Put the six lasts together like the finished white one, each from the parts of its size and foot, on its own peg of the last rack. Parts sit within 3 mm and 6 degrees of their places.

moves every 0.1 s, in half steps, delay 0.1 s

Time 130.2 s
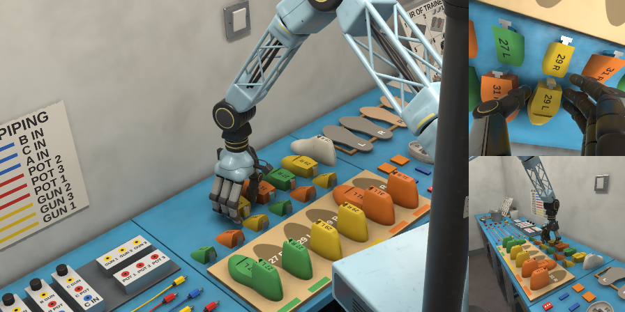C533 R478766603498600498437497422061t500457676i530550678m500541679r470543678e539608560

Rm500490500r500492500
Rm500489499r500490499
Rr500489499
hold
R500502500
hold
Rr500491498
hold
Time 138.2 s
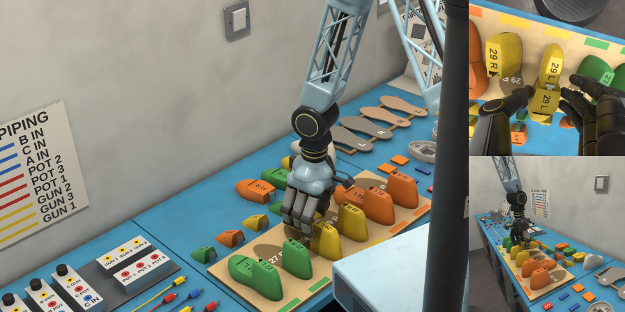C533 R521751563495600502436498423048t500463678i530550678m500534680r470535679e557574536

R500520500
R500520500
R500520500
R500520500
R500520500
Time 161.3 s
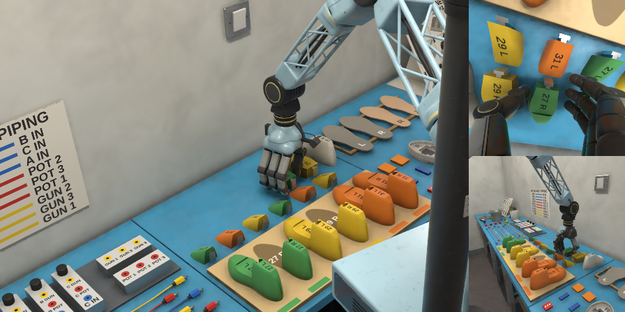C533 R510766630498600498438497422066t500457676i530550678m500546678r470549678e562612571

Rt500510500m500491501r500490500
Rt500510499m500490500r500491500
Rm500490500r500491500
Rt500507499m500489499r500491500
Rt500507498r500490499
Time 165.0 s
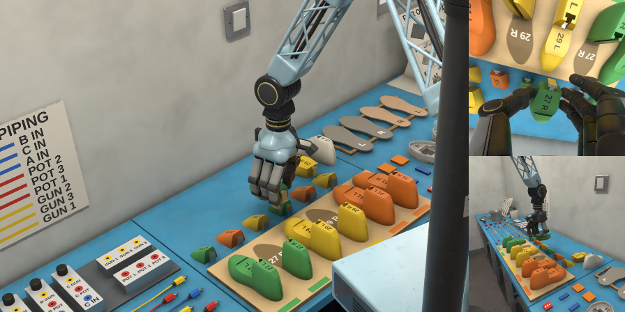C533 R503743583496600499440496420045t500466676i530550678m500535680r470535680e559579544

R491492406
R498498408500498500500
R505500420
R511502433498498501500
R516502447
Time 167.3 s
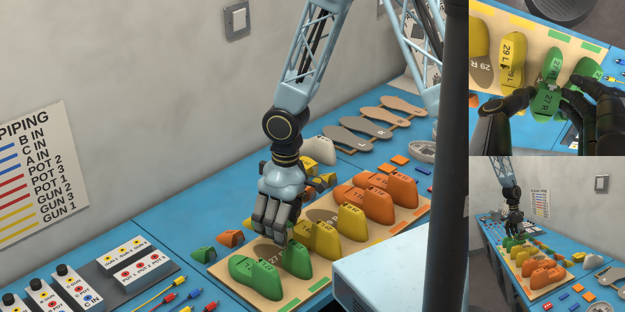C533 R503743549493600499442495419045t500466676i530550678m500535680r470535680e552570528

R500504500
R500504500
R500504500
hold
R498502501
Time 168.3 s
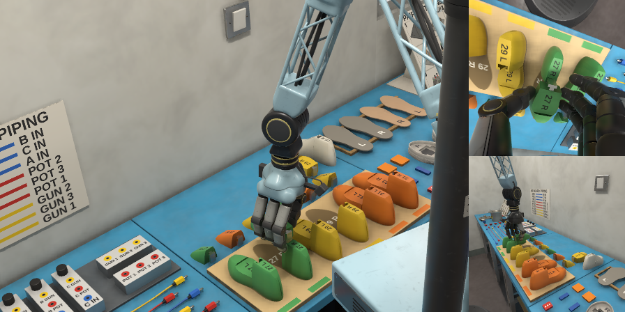C533 R503745549493600499442495419045t500467676i530550678m500535680r470535680e551571529

R502510499
R502510499
R502510499
R502510499
R500512500
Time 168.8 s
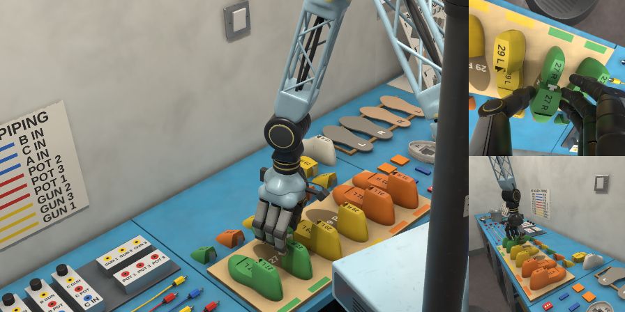C533 R503748548492600500442496419045t500467676i530550678m500535680r470535680e548572529

R500512500
hold
hold
hold
hold
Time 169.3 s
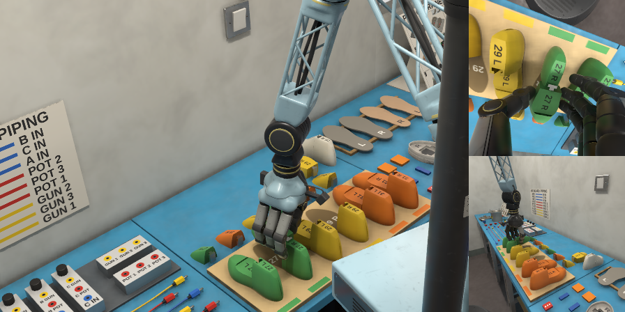C533 R503750548492600500442496419045t500467676i530550678m500535680r470535680e546573530

R502508499
R502516499
R500522500
R500520500
R500520500
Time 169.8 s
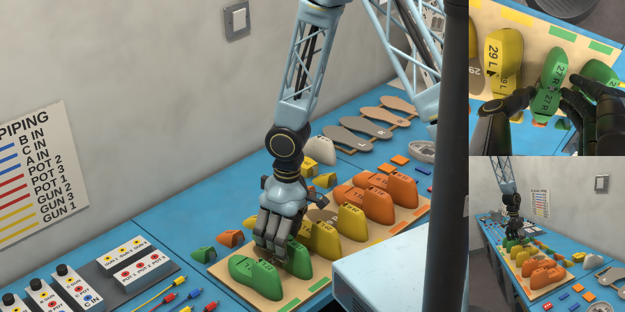C533 R503754548492600500442496419045t500467676i530550678m500535680r470535680e544575531

R500518500
R499518498
R499518498
R500518500
R501518502
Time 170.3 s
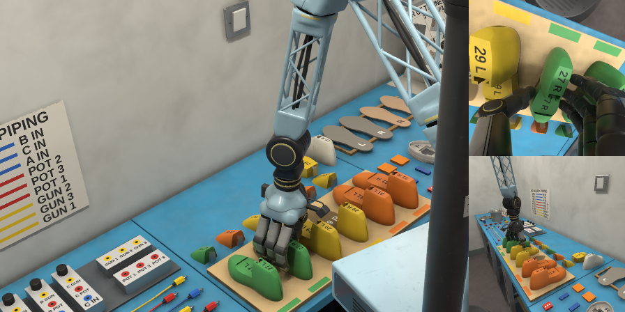C533 R503759548493600500442496419045t500467676i530550678m500535680r470535680e539579534

R500514500
R500510500
R500508500
R502508499
R502506499
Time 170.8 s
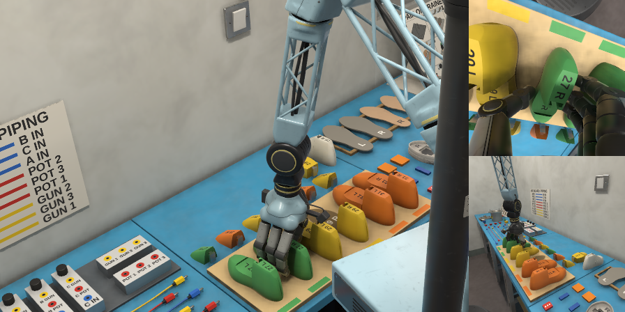C533 R503763548492600500442496419045t500467675i530550678m500535680r470535680e536582535

hold
hold
R500502500
R500500500
R500500500
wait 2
Rt500486500m500510500r500511500
Rt500484500
Rt500484499m500511500r500512500
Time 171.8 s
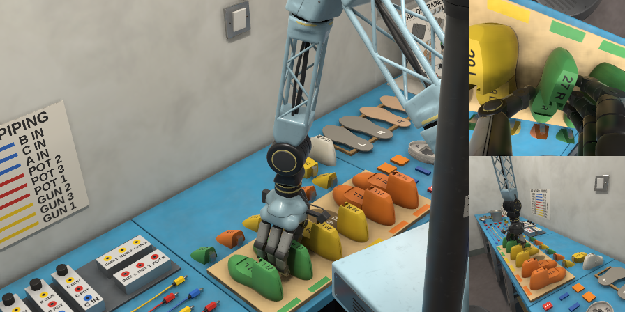C533 R503762548492600500442496419047t500466675i530550678m500536680r470535680e536582535

Rt500491500m500505500
Rt500501500m500500499r500501499
Rt500505501m500497499
Rr500498499
Rr500499499
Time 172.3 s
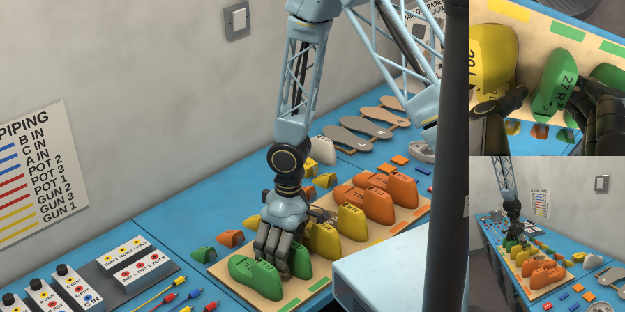C533 R503763548492600500442496419067t500454675i530550678m500544679r470545679e535582535

Rm500499499
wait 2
R500492500
R500484500
R502470499
R503460501
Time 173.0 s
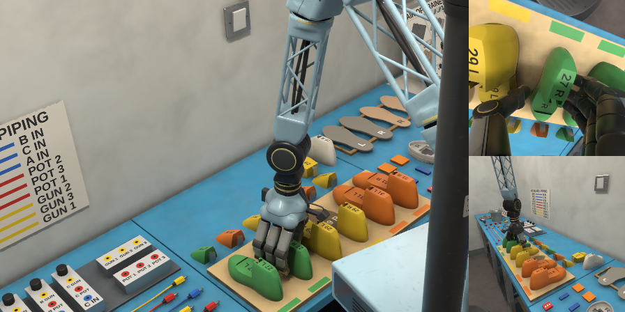C533 R503761548492600501442496419062t500457676i530550678m500542678r470544678e537580534

R502446503
R503436505
R506436524e568466487
R511444550
R516468576497500499500
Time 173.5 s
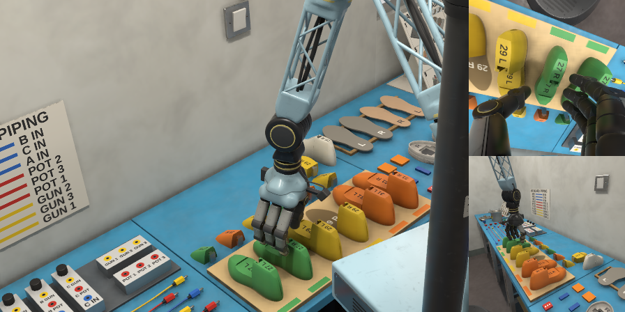C533 R504746550492600501442496419062t500457676i530550678m500542678r470544678e550571529

R520490590e543516541
R520502594499502498500
R520502594499502498500
R522504593
R523508595500502500500
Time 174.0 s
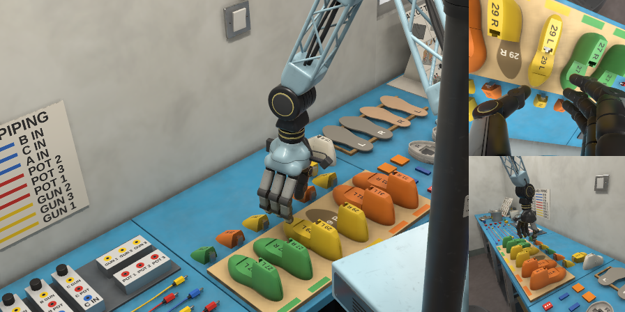C533 R509742573493600499441496419062t500457676i530550678m500542678r470544678e562574538

R522508593501502497500
R522504593501502497500
R522502596
R522504596502502499500
R519504595
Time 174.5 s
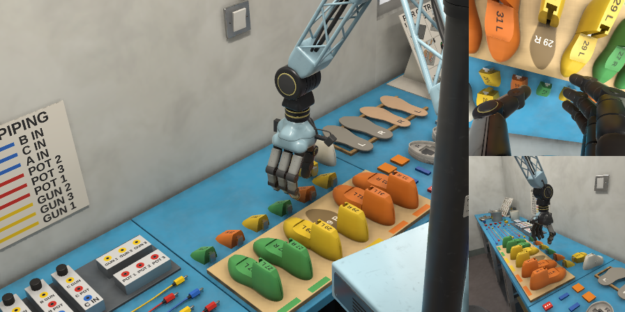C533 R515744598495600498440496420062t500457676i530550678m500542678r470544678e570583550

R519502595502502499500
R522502593
R523504590500502500500
R522508588499502498500
R522516586501504497500
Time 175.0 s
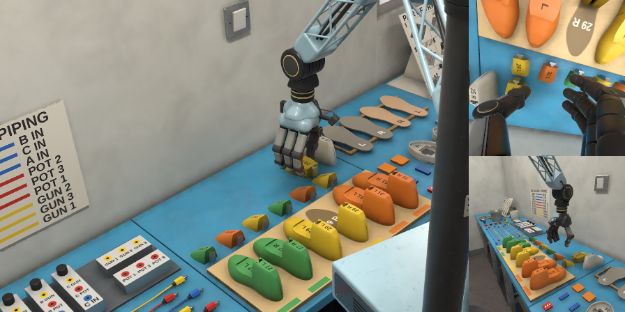C533 R521744623495600498439496421062t500457676i530550678m500542678r470544678e575594560

R520530571
R518540553
R512542537502502499500
R506538527
R502528518502502499500
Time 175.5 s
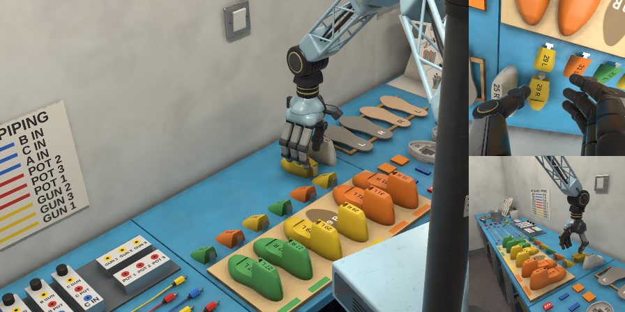C533 R526752641497600497437496422062t500457676i530550678m500542678r470544678e576607570

R502520511
hold
hold
hold
R502500499
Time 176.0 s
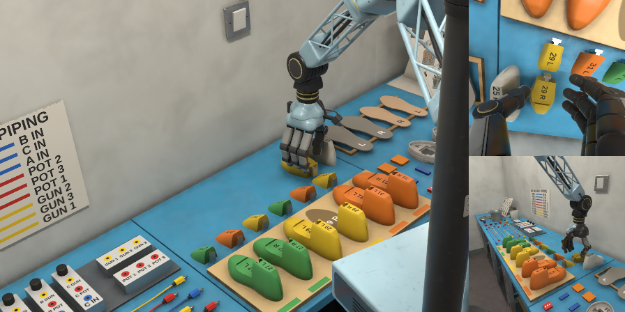C533 R526757643497600498436497423062t500457676i530550678m500542678r470544678e575611572

hold
R500500500
hold
R496502498
R494502494501500497500
R493502493502500496500
R493502493
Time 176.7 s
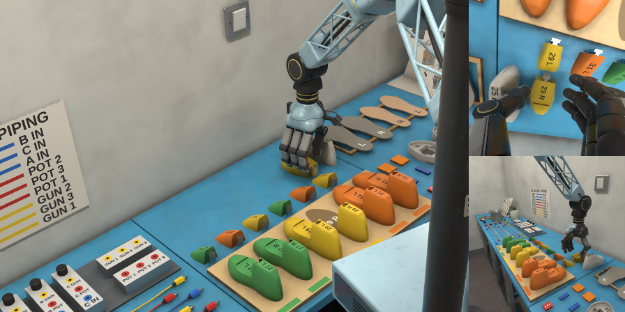C533 R526757643498600498436497423062t500457676i530550678m500542678r470544678e574611572

R496502493502500499500
hold
hold
hold
Rt500488500i500489500m500491500r500490500
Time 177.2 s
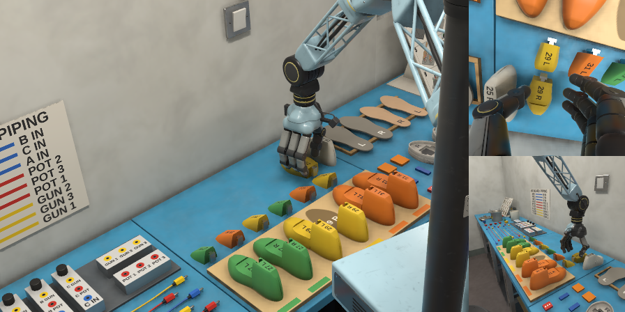C533 R525758642499600500436499423062t500457676i530550678m500542678r470544678e572610571

Rt500486500
Ri500489500m500491501r500490500
Ri500493500m500491500r500492500
Rm500492500r500495500
hold
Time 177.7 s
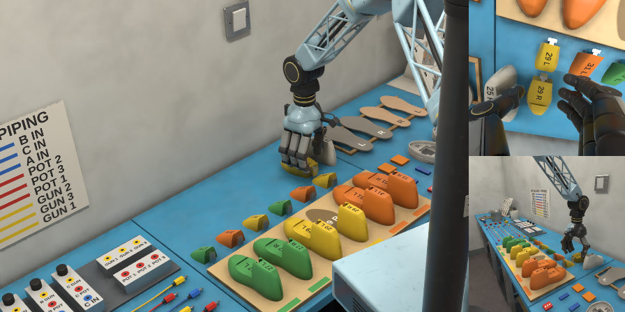C533 R525758642499600500436499423064t500444676i530538678m500531678r470533678e573610571

hold
hold
hold
R499504498
R498508497
R498518497
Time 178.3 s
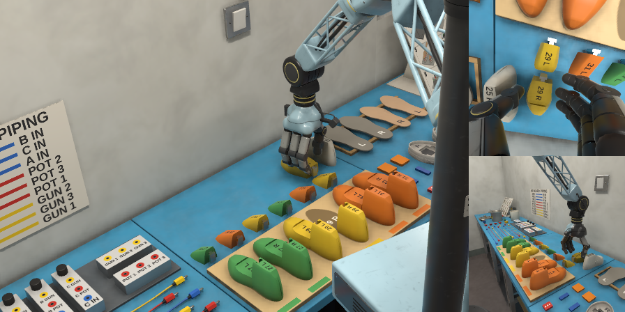C533 R525758641499600500436499423060t500443676i530537678m500527678r470531678e572610571

R498526497
R499528498
R500526500
R500518500
R500512500
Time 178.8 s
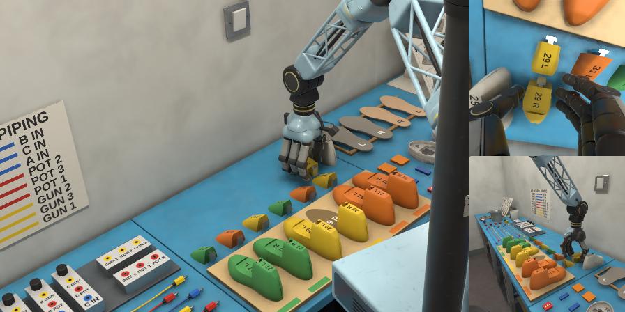C533 R524765641499600499436499423060t500443676i530537678m500527678r470531678e571614573

R498506501
hold
hold
hold
Rt500512500m500494501r500494501
hold
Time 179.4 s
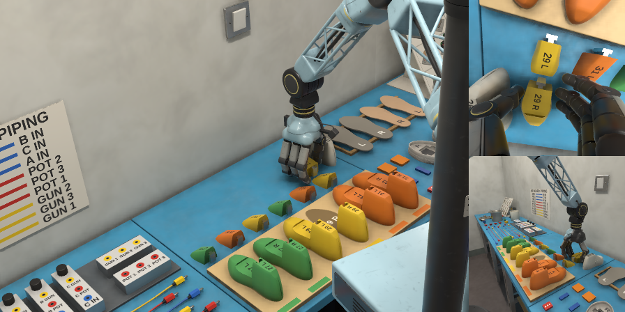C533 R524766641499600500436499423060t500443676i530537678m500526678r470531678e571615574

Rt500514500m500494501r500493501
Rt500516499m500492500r500492500
Rt500519497r500491499
Rt500521497m500490499r500490499
Rt500523495
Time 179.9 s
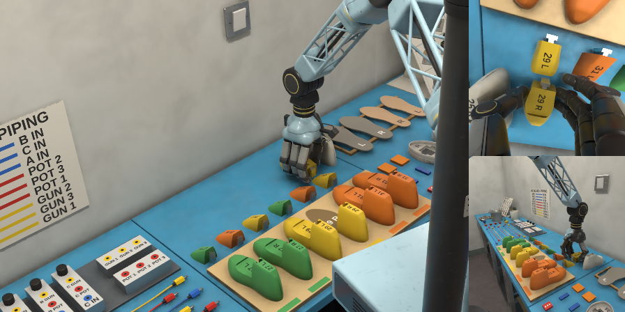C533 R524766641499600500436499423049t500453676i530537678m500525681r470526680e571615573

Rt500523495
Rr500488497
hold
hold
R499496498
